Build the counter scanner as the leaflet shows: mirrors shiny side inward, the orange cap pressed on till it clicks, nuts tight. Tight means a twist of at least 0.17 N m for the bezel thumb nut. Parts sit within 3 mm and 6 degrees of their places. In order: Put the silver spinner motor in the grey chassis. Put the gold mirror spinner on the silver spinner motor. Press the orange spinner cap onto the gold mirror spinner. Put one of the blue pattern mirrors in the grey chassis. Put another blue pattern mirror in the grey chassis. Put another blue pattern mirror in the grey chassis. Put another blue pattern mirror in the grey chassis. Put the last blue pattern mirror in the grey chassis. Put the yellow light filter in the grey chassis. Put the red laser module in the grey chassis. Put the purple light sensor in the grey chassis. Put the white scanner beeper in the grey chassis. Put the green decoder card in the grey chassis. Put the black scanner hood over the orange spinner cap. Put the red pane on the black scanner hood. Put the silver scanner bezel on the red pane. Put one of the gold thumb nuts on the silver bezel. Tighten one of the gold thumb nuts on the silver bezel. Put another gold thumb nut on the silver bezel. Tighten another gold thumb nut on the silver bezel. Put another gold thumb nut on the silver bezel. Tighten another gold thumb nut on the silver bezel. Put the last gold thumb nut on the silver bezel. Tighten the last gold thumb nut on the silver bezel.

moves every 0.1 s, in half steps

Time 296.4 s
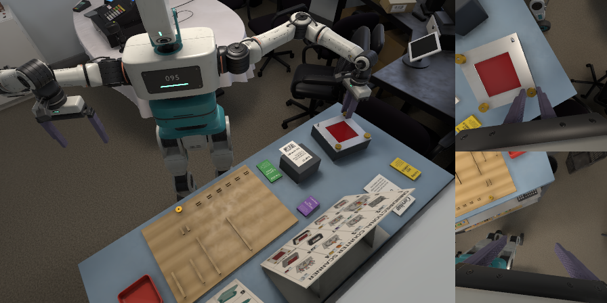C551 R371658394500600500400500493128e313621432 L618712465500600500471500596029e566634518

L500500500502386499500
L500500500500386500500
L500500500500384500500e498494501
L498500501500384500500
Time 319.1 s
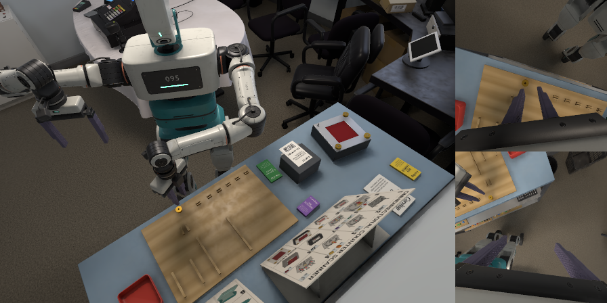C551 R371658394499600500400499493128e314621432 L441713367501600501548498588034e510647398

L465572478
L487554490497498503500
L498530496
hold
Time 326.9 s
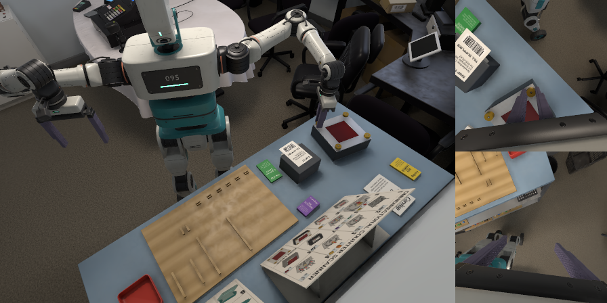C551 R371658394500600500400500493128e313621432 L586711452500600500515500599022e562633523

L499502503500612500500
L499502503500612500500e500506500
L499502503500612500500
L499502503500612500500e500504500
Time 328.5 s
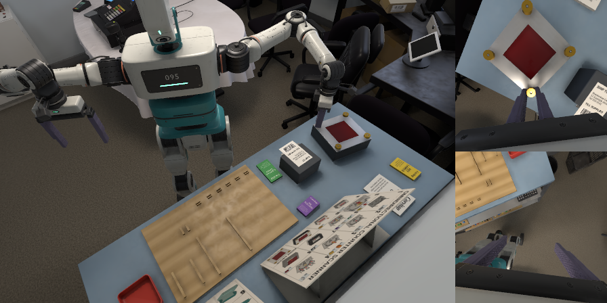C551 R371658394500600500400500493128e313620432 L585711452499600500459500409022e562634523

L503504501499612498500
L503504501499604498500e498502501
L501504502500564500500
L501504502502524499500
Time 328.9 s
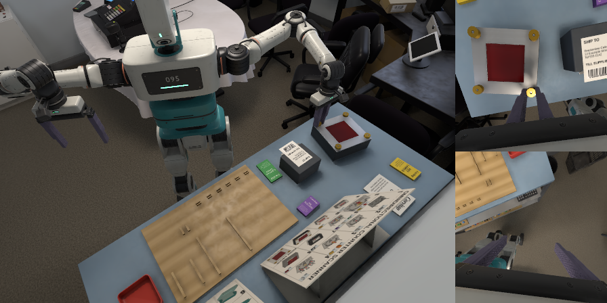C551 R371658394500600500400500493128e314621432 L585711452500600500415499448022e562635523

hold
hold
L500500500500500500500
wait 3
L500502500500496500514
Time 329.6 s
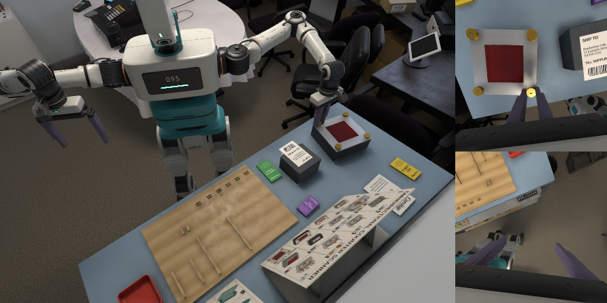C551 R371658394500600500400500493128e314621432 L585711452500600500414500450022e562634523

L501504502500490500507
L501504502500470500500
L502502499500448500500
L501498497500420500500e500500500
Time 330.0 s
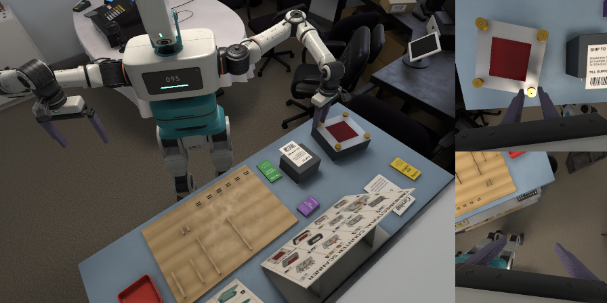C551 R371658394500600500400500493128e314621432 L586712453500600500423500436036e562634523

L499498498500396500500
L500498500500386500500e500500500
L500498500500384500500
L500500500500384500500e500498500
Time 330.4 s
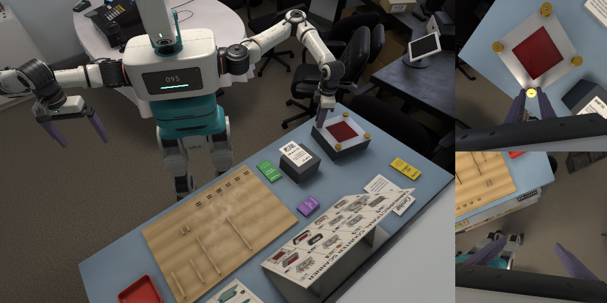C551 R371658394500600500400500493128e314621432 L586711452500600500501500400029e562633523

L499500498500386500500
L499498498500386500500e500500500
L500498500500384500500
L500500500500384500500e500498500
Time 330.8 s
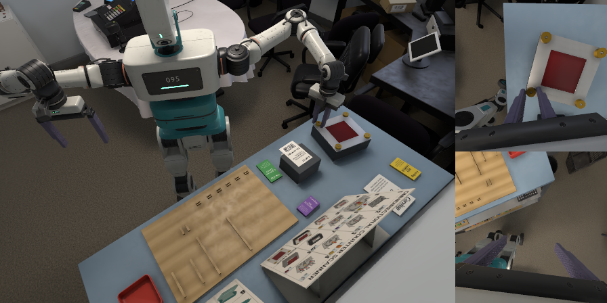C551 R371658394500600500400500493128e314622432 L585711452500600500577500436029e562633523

L500500500500384500500
L500500500500384500500e499502503
L500500500500384500500
L500500500500384500500e500500500
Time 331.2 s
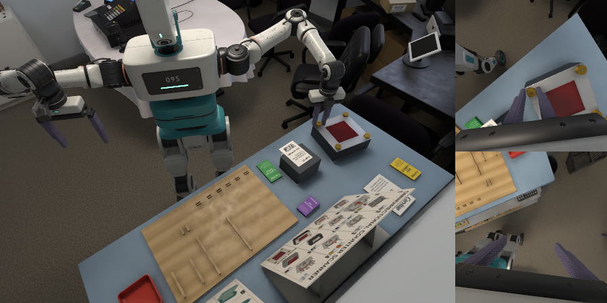C551 R371658394500600500400500493128e314621432 L585711452500600500600500508029e562632523

L500500500500386500500
L500500500500386500500e500500500
L500500500500384500500
L500500500500384500500
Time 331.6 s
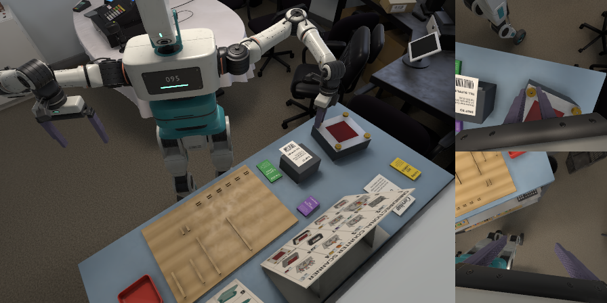C551 R371658394500600500400500493128e314621432 L586711452500600500548500588029e562632523

L500500500500384500500e500500500
L500500500500384500500
L500500500502386499500
L500500500502386499500e501496497
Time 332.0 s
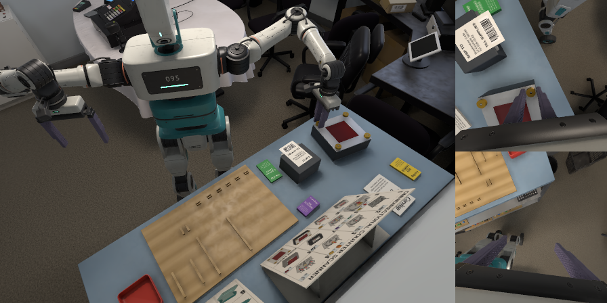C551 R371658394500600500400500493128e314621432 L586711452500600500464500593029e562630522

L499500498500384500500
L500500500500384500500e500500500
L501500502500392500500
L500500500500434500500
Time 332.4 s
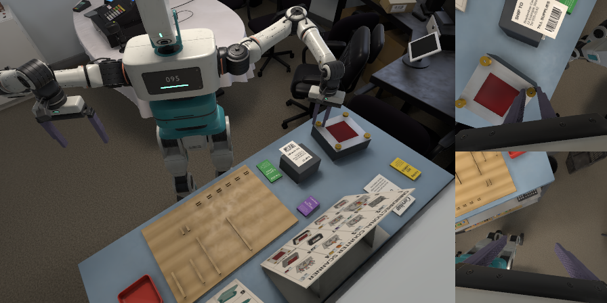C551 R371658394500600500400500493128e314621432 L586711452500600500406500534029e562630522

L500500500500476500500
hold
hold
L500500500500502500484
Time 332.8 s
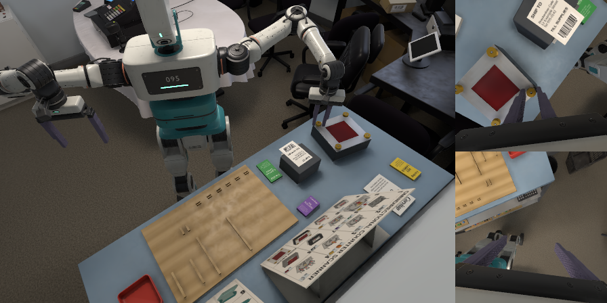C551 R371658394500600500400500493128e314621432 L586711452500600500403500524029e562629522

hold
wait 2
L500500500
hold
L500500500500504500500
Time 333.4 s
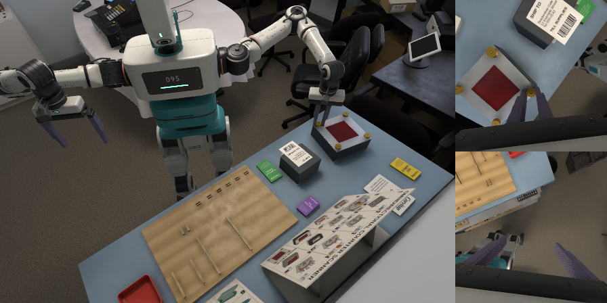C551 R371658394500600500400500493128e314621432 L586711452500600500403500524022e562629522

L500500500500524500500
L500500500500550500500e500504500
L500500500500580500500
L500500500500604500500e501510502
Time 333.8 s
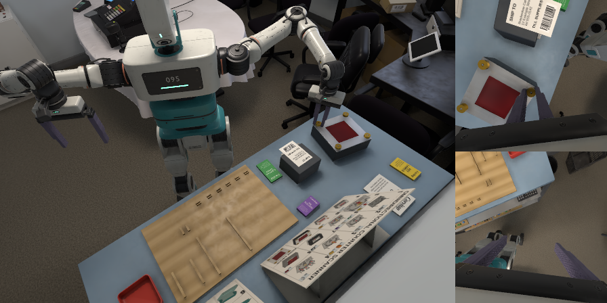C551 R371658394500600500400500493128e314622432 L586711452500600500418500557022e562630522

L500500500500614500500
L500500500500616500500e500502500
L500500500500616500500
L500500500500616500500e499506503
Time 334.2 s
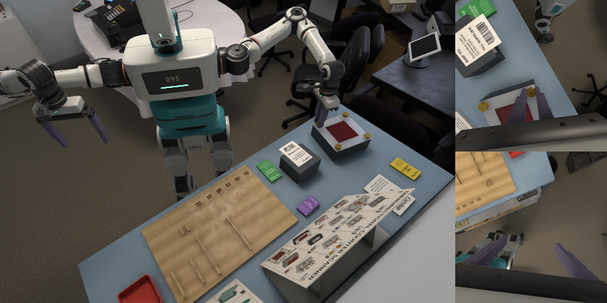C551 R371658394500600500400500493128e314621432 L586711452500600500491500600022e562631522

L500500500500616500500
L500500500500616500500e501508502
L500500500500616500500
L500500500500616500500e500504500
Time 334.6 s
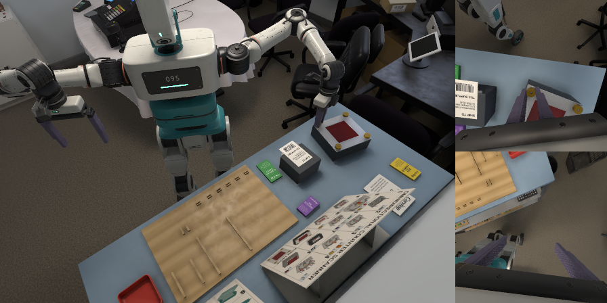C551 R371658394500600500400500493128e314621432 L586711452500600500571500570022e562632523

L500500500500616500500
L500500500500616500500e499506503
L500500500500616500500
L500500500500616500500e500502500
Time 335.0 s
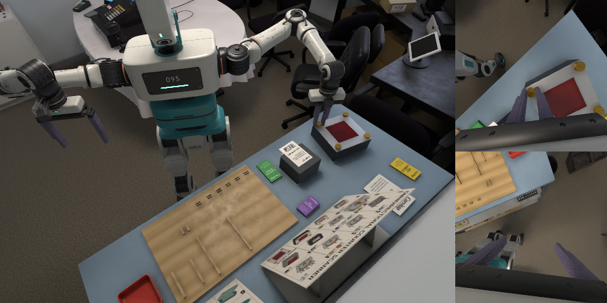C551 R371658394500600500400500493128e314621432 L586711452500600500600500490022e562633523

L500500500500616500500
L500500500500616500500e499504503
L500500500500616500500
L500500500500616500500e499504503
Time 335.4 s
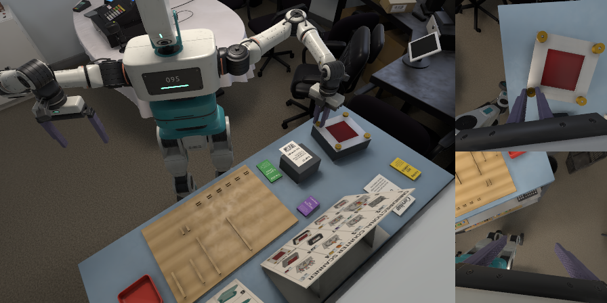C551 R371658394500600500400500493128e314622432 L586711452500600500556500417022e562633523

L500500500500616500500
L500502500500616500500e502508499
L500502500500616500500
L500502500500616500500e499502503
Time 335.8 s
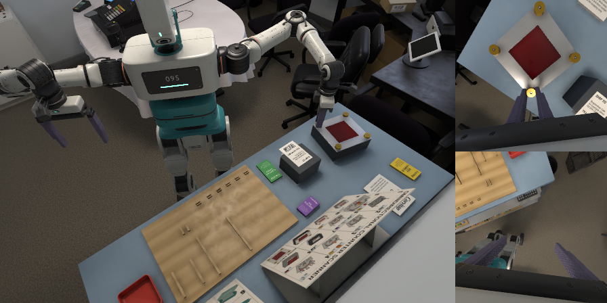C551 R371658394500600500400500493128e314621432 L586711452500600500472500404022e562634523

L500502500500616500500
L500502500500608500500e500506500
L500502500500568500500
L500500500500524500500
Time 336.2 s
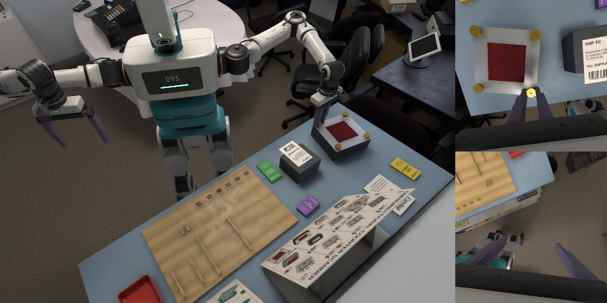C551 R371658394500600500400500493128e314621432 L586711452500600500415500447022e562635523

hold
hold
L500500500500498500514
L500500500500492500507
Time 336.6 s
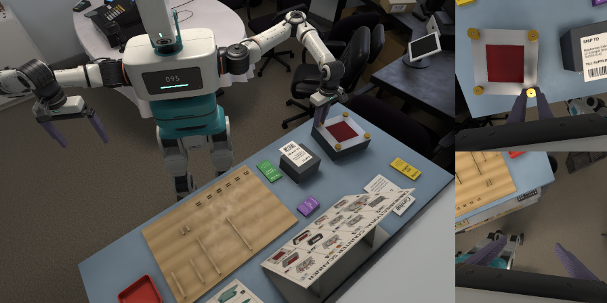C551 R371658394500600500400500493128e314621432 L586711452500600500415500448022e562634523

L500500500500472500500
L500500500500448500500
L500500500500420500500e500500500
L500500500500398500500
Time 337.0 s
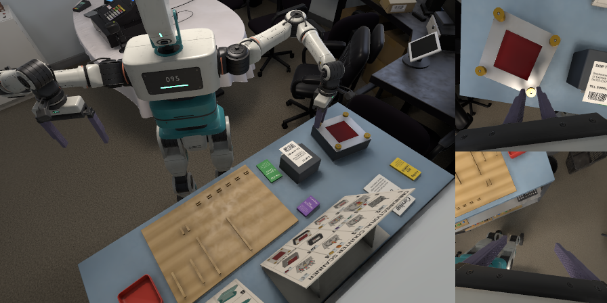C551 R371658394500600500400500493128e314621432 L586711452500600500448500414029e562634523

L500500500500386500500e500500500
L500500500500384500500
L500500500500384500500e500498500
L500500500500384500500
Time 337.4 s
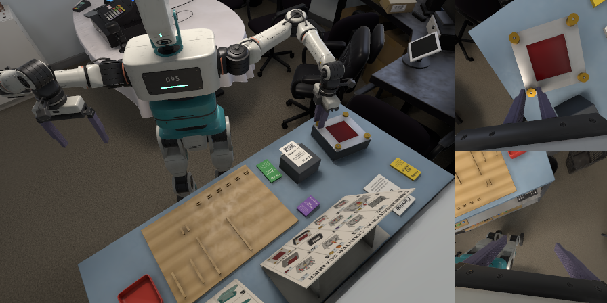C551 R371658394500600500400500493128e314621432 L586711452500600500533500406029e562633523

L500500500498384501500e498498501
L500500500498386501500e497500503
L500500500500386500500e499502503
L500500500500384500500
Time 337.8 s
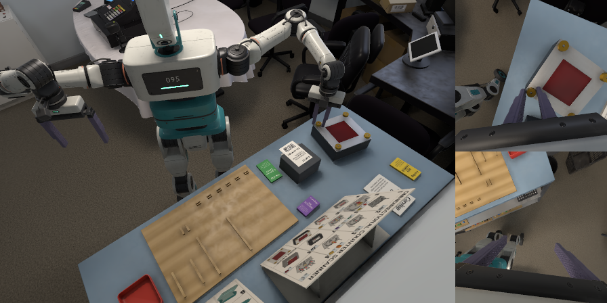C551 R371658394500600500400500493128e314622431 L586711452500600500593500464029e562633523

L500502500500384500500e501496497
L500500500500384500500
L500500500500384500500e500500500
L500500500500386500500
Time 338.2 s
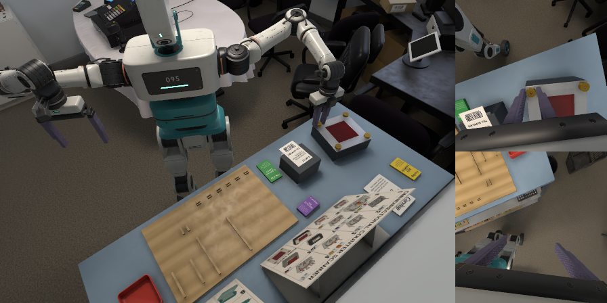C551 R371658394500600500400500493128e314621432 L586712452500600500587500549029e562632523

L500500500500386500500e500500500
L500500500500384500500
L500500500500384500500e500500500
L500500500500384500500
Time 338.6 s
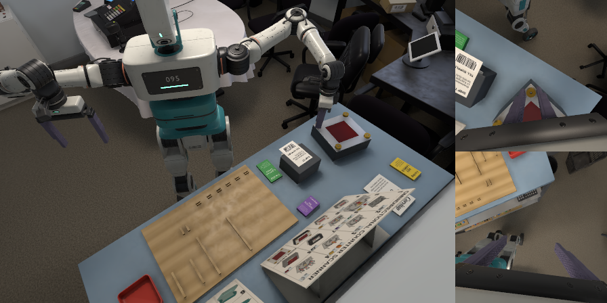C551 R371658394500600500400500493128e314621432 L586711452500600500518500598029e562632523

L500500500500384500500e501498497
L500500500500384500500
L500500500500386500500e499494498
L500500500500386500500e501500497
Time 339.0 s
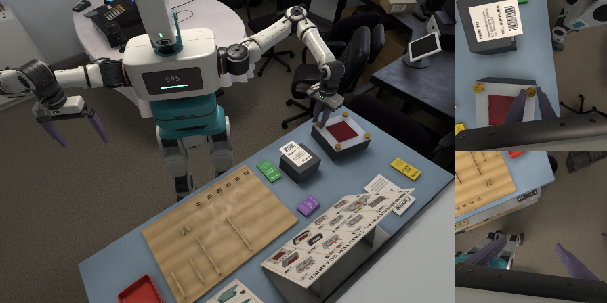C551 R371658394500600500400500493128e314621432 L586712452500600500436500577029e562630523

L499500498500384500500
L500500500500392500500
L498500501501434502500e501500497
L500500500501476502500
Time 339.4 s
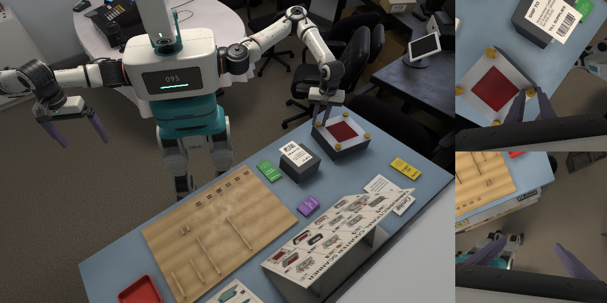C551 R371658394500600500400500493128e314621432 L585711452500600500403500525029e562630522

L500500500500496500500
hold
hold
L500500500500502500484
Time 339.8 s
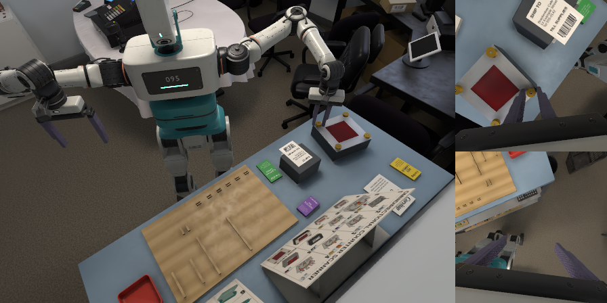C551 R371658394500600500400500493128e314621432 L585711452500600500403500524029e562630522

hold
hold
hold
hold
hold
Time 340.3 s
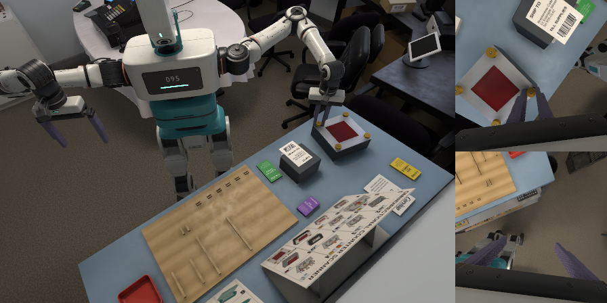C551 R371658394500600500400500493128e314621432 L586711452500600500403500525022e562630522

L500500500500504500500
L500500500500524500500
L500500500500550500500
L500500500500580500500e500504500
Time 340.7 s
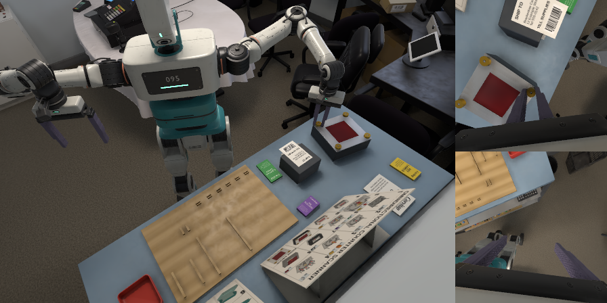C551 R371658394500600500400500493128e314621432 L586711452500600500413500550022e562630522

L500500500500602500500
L500500500500614500500e501510502
L500500500500616500500
L500500500500616500500
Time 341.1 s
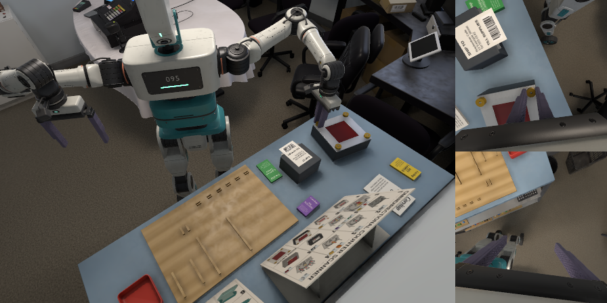C551 R371658394500600500400500493128e314621432 L586712452500600500480500598022e562631523

L500500500500616500500e500504500
L500500500500616500500
L500500500500616500500e500504500
L500500500500616500500
